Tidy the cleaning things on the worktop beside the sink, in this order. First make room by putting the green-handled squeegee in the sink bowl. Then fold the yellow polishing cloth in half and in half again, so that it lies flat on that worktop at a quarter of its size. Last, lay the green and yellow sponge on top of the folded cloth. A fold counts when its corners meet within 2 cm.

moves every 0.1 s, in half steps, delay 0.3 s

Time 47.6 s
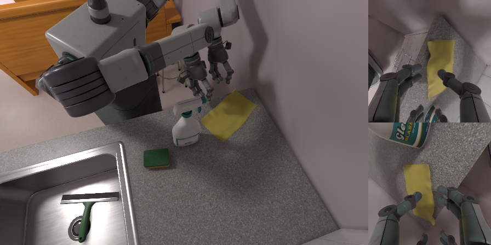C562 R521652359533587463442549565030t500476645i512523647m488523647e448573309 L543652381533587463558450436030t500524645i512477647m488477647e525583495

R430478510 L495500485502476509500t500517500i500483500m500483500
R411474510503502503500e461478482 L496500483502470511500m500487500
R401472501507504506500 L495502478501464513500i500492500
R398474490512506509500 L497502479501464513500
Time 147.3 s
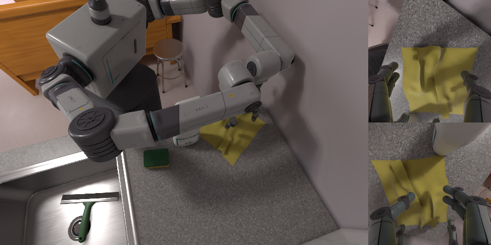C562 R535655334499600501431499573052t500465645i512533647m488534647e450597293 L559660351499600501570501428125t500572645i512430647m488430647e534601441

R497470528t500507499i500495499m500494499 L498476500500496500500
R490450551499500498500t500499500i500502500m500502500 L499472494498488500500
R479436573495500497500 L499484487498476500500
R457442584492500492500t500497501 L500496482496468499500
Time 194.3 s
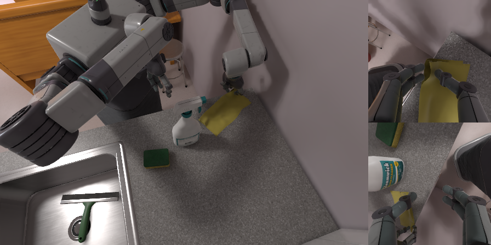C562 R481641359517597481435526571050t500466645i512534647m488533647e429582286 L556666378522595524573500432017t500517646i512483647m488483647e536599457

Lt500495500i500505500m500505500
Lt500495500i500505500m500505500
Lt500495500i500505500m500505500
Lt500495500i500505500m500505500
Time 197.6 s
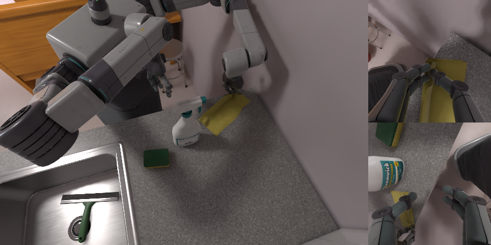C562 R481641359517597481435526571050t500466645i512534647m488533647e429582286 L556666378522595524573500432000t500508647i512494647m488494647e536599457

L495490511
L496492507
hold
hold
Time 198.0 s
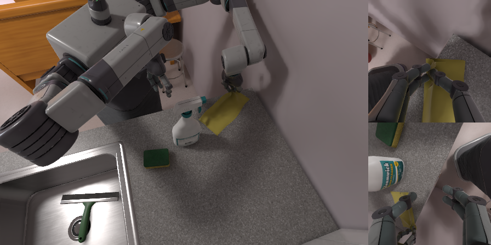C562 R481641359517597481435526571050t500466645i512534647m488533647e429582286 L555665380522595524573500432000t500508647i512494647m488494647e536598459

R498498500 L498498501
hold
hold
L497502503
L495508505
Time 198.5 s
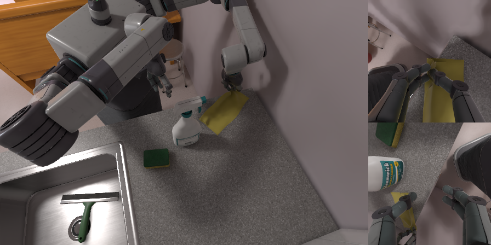C562 R481641359517597481435526571050t500466645i512534647m488533647e429582286 L555665380522595524573500432000t500508647i512494647m488494647e536598460

L495514505
L495514505
hold
L498500501
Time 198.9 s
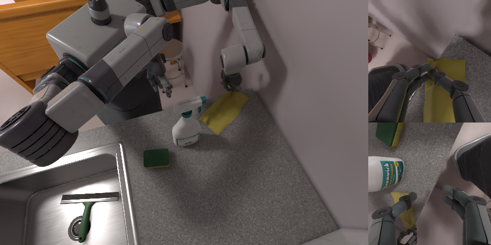C562 R481641359517597481435526571050t500466645i512534647m488533647e429582286 L555666381522595524573500432000t500508647i512494647m488494647e536598460

hold
hold
Lt500489494i500508496m500507496
Lt500503498i500494499m500494499
Lt500520499i500481499m500480499
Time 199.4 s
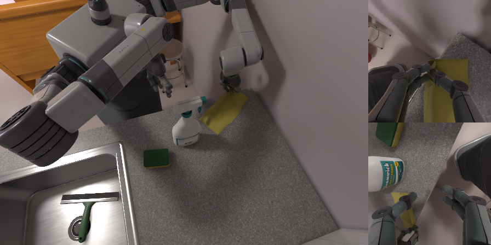C562 R481641359517597481435526571050t500466645i512534647m488533647e429582286 L554668381522595524573500432000t500508646i512494647m488494647e537599460

Lt500525499i500477499m500476500
Lt500522500i500479500m500478500
hold
Lt500504500
Lm500498500
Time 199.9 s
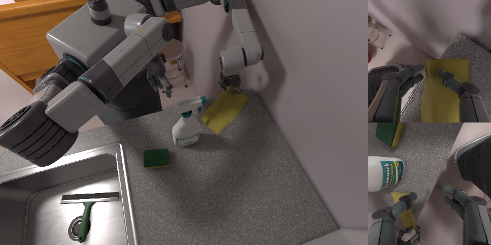C562 R481641359517597481435526571050t500466645i512534647m488533647e429582286 L554668381522595524573500432033t500526645i512477646m488476646e537599460

L497498503
L497498505
L494496507
L492496508
L487496513
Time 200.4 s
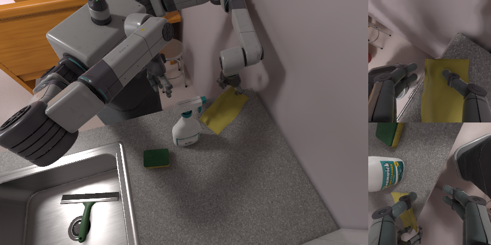C562 R481641359517597481435526571050t500466645i512534647m488533647e429582286 L554668381522595524573500432048t500533645i512468647m488468646e537599461

L481498520
L478496524
L475496527
L473492526
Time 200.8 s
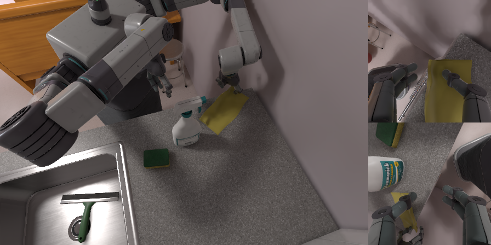C562 R481641359517597481435526571050t500466645i512534647m488533647e429582286 L553668383522595524573500432048t500533645i512468647m488468646e537599462

L476486525
L481472518
L488458507
L491446494498492500500
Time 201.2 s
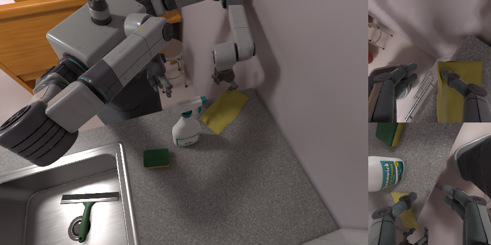C562 R481641359517597481435526571050t500466645i512534647m488533647e429582286 L548667389522595524573500432048t500533645i512468647m488468646e537598468

L494444482496482501500e494478482
L496456474494472501500
L498476473492466500500
L498496473492464500500
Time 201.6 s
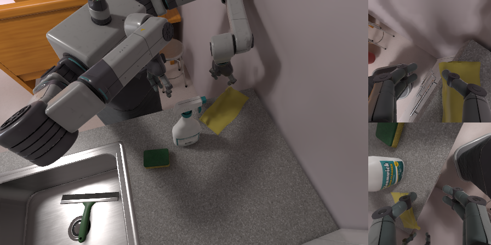C562 R481641359517597481435526571050t500466645i512534647m488533647e429582286 L546659389522595523576499435048t500533645i512468647m488468646e535594468

L500498473492464500500
L500498473491464502500
L500498473490464500500
L498498473490462500500
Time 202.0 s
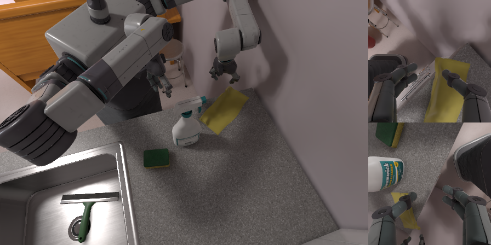C562 R481641359517597481435526571050t500466645i512534647m488533647e429581286 L545655383516596523589496454048t500533645i512468647m488468646e535594463

L498498473490462500500
L500498473492464500500
L500498473492464500500
L498498473490464500500
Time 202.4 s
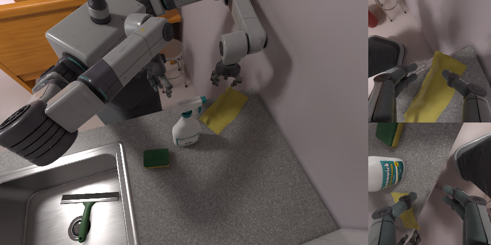C562 R481641359517597481435526571050t500466645i512534647m488533647e429581286 L546655378510597520597495476048t500533645i512468647m488468646e535595460

L500498473490462500500
L500498475489464502500e500504484
L500498475489464502500e500504484
L500498473490464500500e500506484
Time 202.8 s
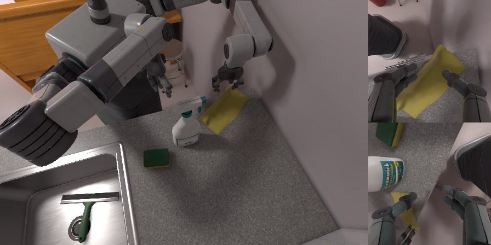C562 R481641359517597481435526571050t500466645i512534647m488533647e429581286 L546655371505599515600494506048t500533645i512468647m488468646e535596456

L498498473490464500500e500506484
L498498473492464500500
L498498475492462500500
L498498475490464500500
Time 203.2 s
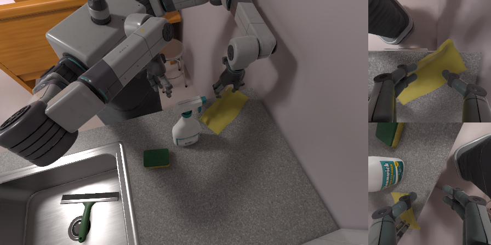C562 R481641359517597481435526571050t500466645i512534647m488533647e429581286 L546655366501600509595496532048t500533645i512468647m488468646e535597454

L500498475490464500500
L499498479492470500500
L498498483494476501500
L498498491496486501500
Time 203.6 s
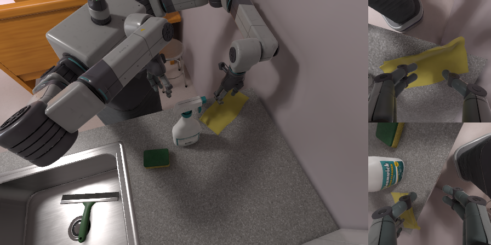C562 R481641359517597481435526571050t500466645i512534647m488533647e429582286 L546656360499600503583499555048t500533645i512468647m488468646e535597452

hold
hold
L498498501
hold
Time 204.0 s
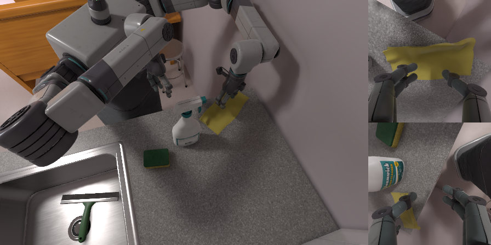C562 R481641359517597481435526571050t500466645i512534647m488533647e429582286 L546656357499600499574502567048t500533645i512468647m488468646e535598451

hold
L501512504500492498500
L505530505500484498500
L506548508500482500500
L507554506500484500500
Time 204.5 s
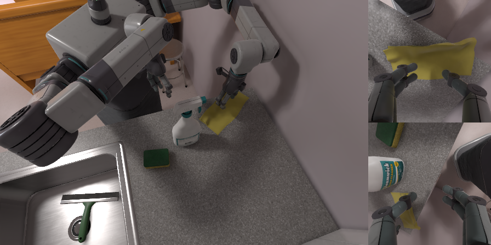C562 R481641359517597481435526571050t500466645i512534647m488533647e429582286 L546657357499600499573501568048t500533645i512468647m488468646e535598451

L503548505
L500534502
L498516501
hold
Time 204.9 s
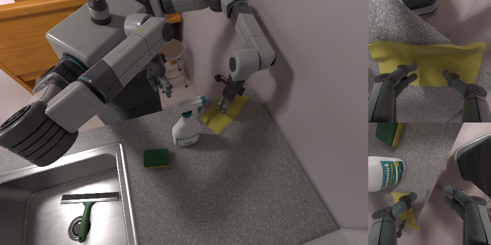C562 R481641359517597481435526571050t500466645i512534647m488533647e429582286 L548666358499600499565501576048t500533645i512468647m488468646e536601451

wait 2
L500500502
L500502502
L498504501
L498506501
hold
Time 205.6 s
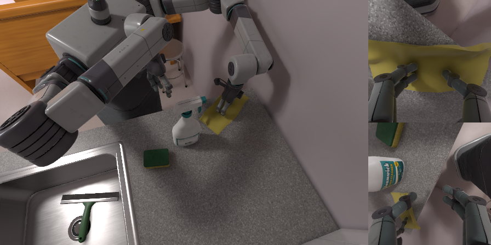C562 R480641359518597481435526571050t500466645i512534647m488533647e429582286 L548670358499600499565501576048t500533645i512468647m488468646e537603451

hold
Lt500496500i500505500m500505500
L499506504
L501506506
L503506507t500496500i500505500m500504500
L503506507t500496500i500505500m500504500
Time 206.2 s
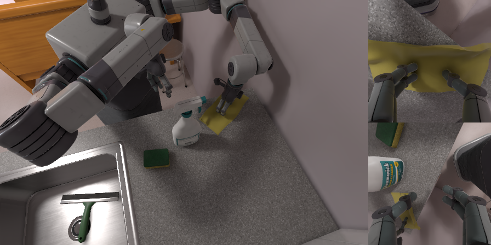C562 R480641359517597481435526571050t500466645i512534647m488533647e429582286 L548670358500600499565501576046t500532645i512469646m488469646e537603451

L502504509500498500500t500496500m500504500
L502506509t500496500i500504500m500504500
L502506509t500496500i500504500m500504500
L502506509t500497501i500504501m500504501
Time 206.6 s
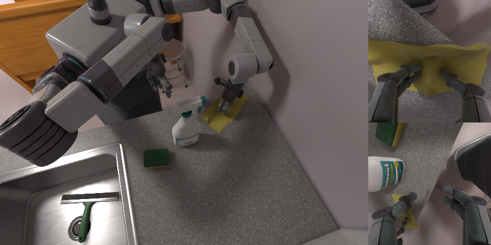C562 R480641359517597481435526571050t500466645i512534647m488533647e429582286 L548670359500600499565501576036t500528645i512475646m488474646e537603452

L504506509t500497501i500504501m500504501
L504506509t500497500i500504500m500504500
L504506509t500496501i500505500m500505500
L502506509t500496501i500505500m500505500
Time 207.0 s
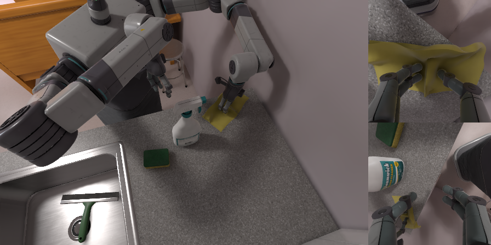C562 R480641359518597481435526571050t500466645i512534647m488533647e429582286 L549670360500600499565501576028t500523645i512478647m488478647e537603453

L502506509t500497501i500505500m500505500
L502506509t500496500i500505500m500505500
L502506509t500496500i500505500m500505500
L503506507t500496500i500505500m500505500
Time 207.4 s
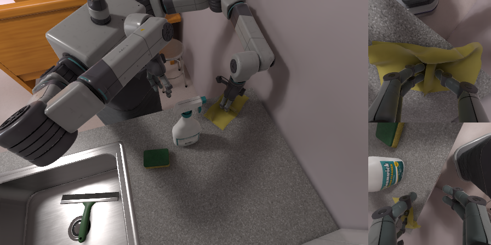C562 R481641359517597481435526571050t500466645i512534647m488533647e429582286 L550670361500600499565501576017t500517645i512483647m488483647e537604454

Lt500496500i500505500m500505500
Lt500496500i500505500m500506500
Lt500496500i500506500m500506500
Lt500495500m500506499
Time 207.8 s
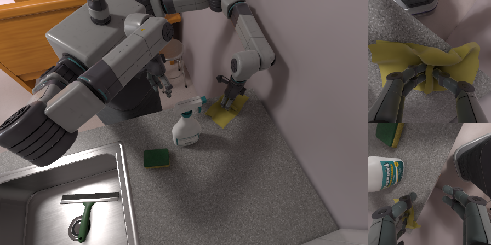C562 R480641359518597481435526571050t500466645i512534647m488533647e429582286 L551670361500600499565501576009t500514645i512487647m488487647e537604455

Lt500499500i500507499m500501499
Lt500495498i500505498m500505498
Lt500490495i500510496m500509496
L499506504t500485493i500513494m500513495
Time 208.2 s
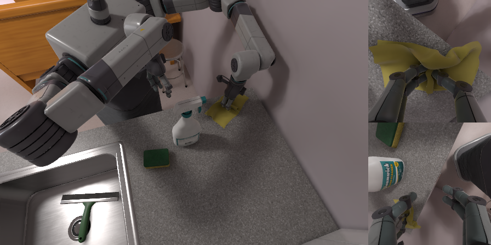C562 R480641359518597481435526571050t500466645i512534647m488533647e429582286 L551669361500600499565501576006t500512646i512489648m488490647e537604455

hold
Li500512495
Lt500488495m500507497
hold
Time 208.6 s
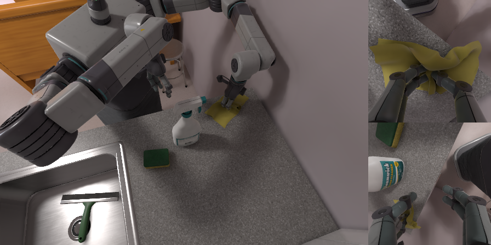C562 R481641359517597481435526571050t500466645i512534647m488533647e429582286 L551670361499600499565501576000t500510645i512490647m488494645e537604455

hold
L498480501
L498462501
L494442499
L494434499
L495426497500502500500
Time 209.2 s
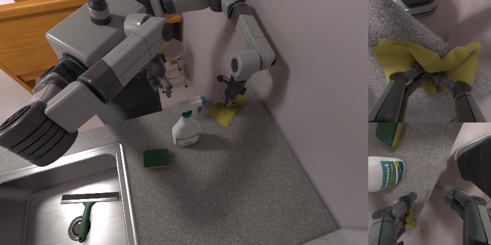C562 R481641359517597481435526571050t500466645i512534647m488533647e429582286 L551668361499600499565501576000t500509645i512492646m488495645e537602455

L497428495500504498500
L502434492503510497500
L509442488503516495500
L516462485504522491500
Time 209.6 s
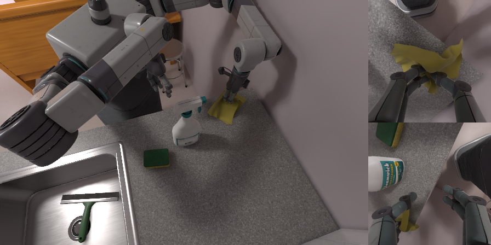C562 R480641359518597481435526571050t500466645i512534647m488533647e429582286 L550654361499600499565501576000t500509645i512492646m488495645e535597454

L518480486505528489500
L520490486505530489500
L522490485505530489500
L522492485503528488500
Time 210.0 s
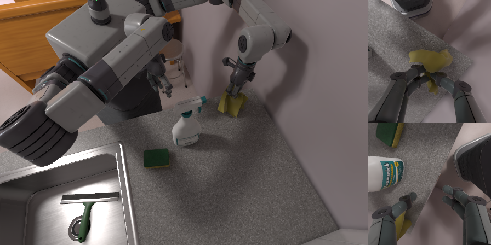C562 R481641359517597481435526571050t500466645i512534647m488533647e429582286 L553645358504600501574496567000t500509645i512493646m488495645e533593449

L522492487503528488500
L522492487505528489500
L522492487505528489500
L520492486505528489500
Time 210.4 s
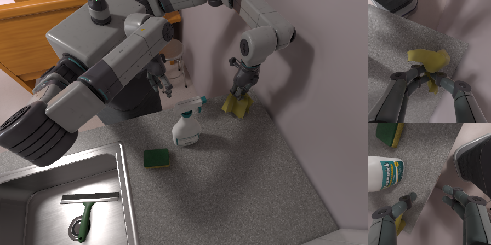C562 R481641359517597481435526571050t500466645i512534647m488533647e429582286 L558643355512599502586488550000t500509645i512493646m488495645e532592445

L522492487503528488500
L520492486503530486500
L520492486503530488500
L522490487505528489500
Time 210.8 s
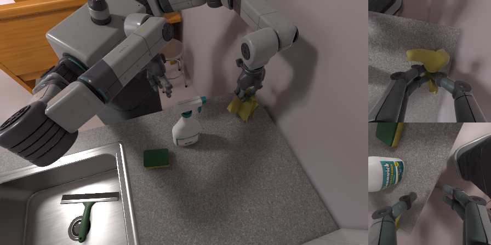C562 R481641359517597481435526571050t500466645i512534647m488533647e429582286 L563642351520598503593480531000t500509645i512493646m488495645e530592442

L522490487505528489500
L519492488503528488500
L519492488503528488500
L517492490502524490500
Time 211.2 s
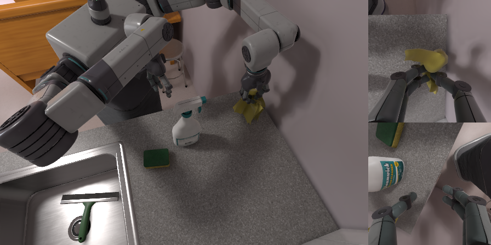C562 R481641359517597481435526571050t500466645i512534647m488533647e429582286 L568641348528596501595472511000t500509645i512493646m488495645e529591439

L512494493504518493500
hold
L502496500
L500496502498500500500
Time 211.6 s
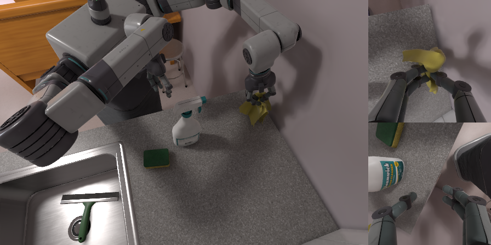C562 R481641359517597481435526571050t500466645i512534647m488533647e429582286 L572640345535594497593465492000t500509645i512493646m488495645e529591439

hold
hold
hold
hold
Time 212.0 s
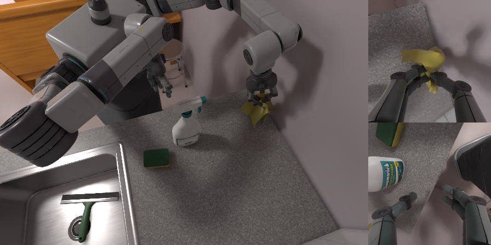C562 R481641359517597481435526571050t500466645i512534647m488533647e429582286 L573640345536593496593464490000t500509645i512493646m488495645e529591439

hold
hold
hold
hold
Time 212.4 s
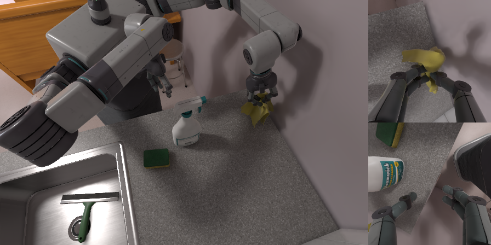C562 R481641359517597481435526571050t500466645i512534647m488533647e429582286 L573640345536593496593464490000t500509645i512493646m488495645e529591439

hold
R481498491t500495500i500504500m500504500 L487496513501508502500
R462498477t500490500i500510500m500510500 L475496527503518505500
R439496461t500485500i500515500m500515500 L464494539505526505500
R424496447502502500500 L456494545506530508500e511494550
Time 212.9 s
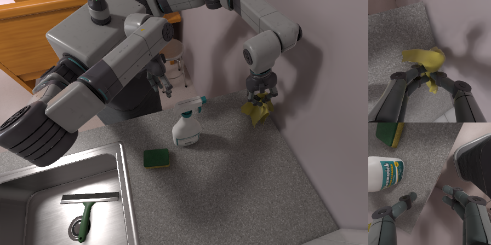C562 R479641358517597481435526571052t500465645i512534647m488534647e428582286 L572640346535594496593465488000t500509645i512493646m488495645e529591440

R422498432504506499500 L454496547508530508500
R432502422507510497500 L454496547508530508500
R455510413511518496500 L456498547508532510500
R481512409516524494500 L458496546506532510500
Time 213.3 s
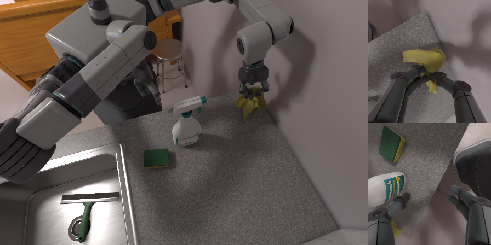C562 R466641347518597482436525573079t500451645i512548647m488548647e410588276 L564639354530595493590470469000t500509644i512493646m488495645e532589451

R504514413518528492500 L458496548506532510500
R521512421518528492500 L456496547508530510500
R532514425518530492500 L455496549508532510500
R534514428518530492500 L457496549506532508500
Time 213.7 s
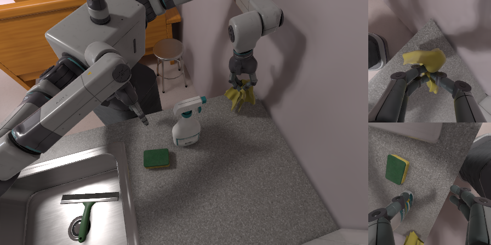C562 R461644329520597490449519584081t500450645i512549647m488548647e384605270 L555639363523597492582477448000t500509644i512493646m488495645e534590461

R536514428519530490500 L455496549506532508500
R533512432519528490500 L456496547508530510500
R531514431518528492500 L456496547508530510500e499504531
R529512437516526492500 L458496548508530508500
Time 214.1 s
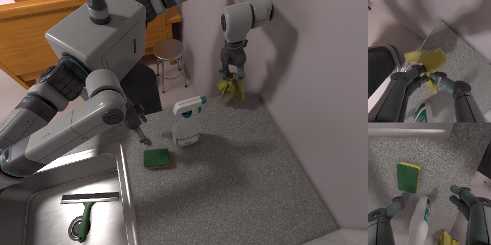C562 R468647314525597499469509595081t500450645i512549647m488548647e374613270 L546639372515599493569484430000t500508644i512493646m488495645e534592471

R524508450512520493500 L456496547506532508500
R516504467508514494500 L456498547506532510500
R508500485505508497500 L458500548508530510500
R503498497 L461506544508528510500
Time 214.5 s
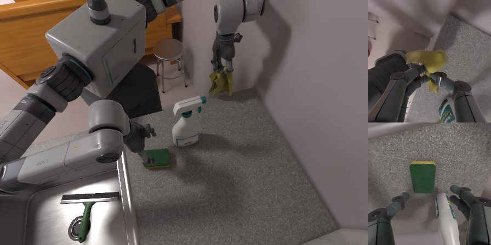C562 R473650302530595506485499599081t500450645i512549647m488548647e369617271 L538639381509599495555491417000t500508644i512493646m488495645e534592476

L465528537512524509500
L473552528514520510500
L484568517517512508500e510520486
L495570505515504506500e510518474
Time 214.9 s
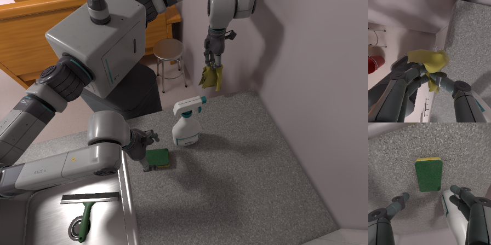C562 R475651298532595507490496599081t500450645i512549647m488548647e368618271 L529640390502600499537498407000t500508644i512493646m488495645e534595483

L501568488513502505500e512516460
L506556473511500505500e513518447
L512540460510500502500
L514522452506500501500
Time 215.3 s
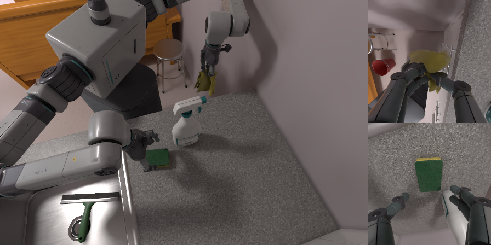C562 R475651298532595507490496599081t500450645i512549647m488548647e368618271 L527656391496599511529512405000t500508644i512493646m488495645e536599479

L514510448504500501500
L517504446504500501500
L517502446
L516502448502500500500
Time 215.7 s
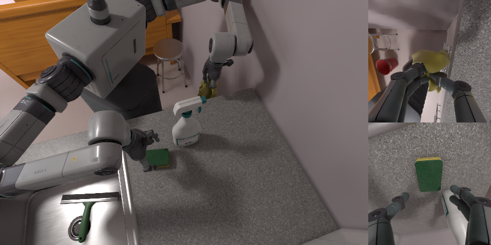C562 R475651298532595507490496599081t500450645i512549647m488548647e368618271 L530662382494598517529518406000t500508644i512493646m488495645e538601466

L514502450
L514502450
L514502450500500500500
L516502450
